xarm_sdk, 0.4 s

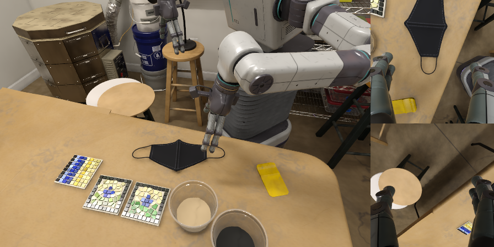R 563 57 963, 0 0 -100, 0 100 0, 126, tips 0 -75 146, 12 74 147, -12 74 147. L 630 420 862, 20 -18 -96, -52 -85 5, 126, tips 0 75 145, 12 -74 147, -12 -74 147. Camera 883 789 1310, -32 -64 -70, -88 48 -5
right.set_servo_cartesian([563.0, 57.2, 963.4, -179.9, -0.1, 180.0])
right.set_gripper_position(850)
right.move_thumb(0.0, -74.9, 145.6)
right.move_index(11.5, 73.6, 146.7)
right.move_middle(-11.5, 73.6, 146.7)
left.set_servo_cartesian([630.1, 420.4, 861.6, 176.9, -15.3, -30.4])
left.set_gripper_position(850)
left.move_thumb(0.0, 75.1, 145.4)
left.move_index(11.5, -74.1, 146.5)
left.move_middle(-11.5, -74.1, 146.5)

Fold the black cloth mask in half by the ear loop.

right.set_servo_cartesian([562.7, 57.3, 963.9, -179.9, 0.0, 180.0])
left.set_servo_cartesian([636.6, 431.2, 862.7, 178.9, -15.0, -30.9])
